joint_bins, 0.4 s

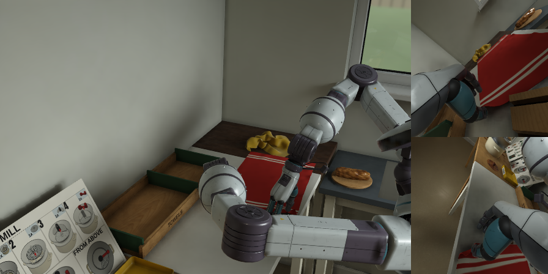R joints -19 141 61 131 91 -46 15, 563 -21 873, 7 -24 -97, 31 93 -20, 45, tips 22 25 153, 30 91 155, 6 90 155. L joints 138 38 -104 98 116 -29 -38, 807 -40 878, 25 -24 -94, -14 95 -28, 44, tips 22 -26 153, 29 -91 154, 6 -90 154. Torso joints 252. Base. Camera 142 1371 1803, 43 -81 -41, -88 -48 1

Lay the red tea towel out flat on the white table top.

135 128 133 126 142 124 122 96 128 128 128 128 128 128 128 128 128 131 132 133 129 130 120 129 95 128 128 128 128 128 128 128 128 128 128 128 128 128
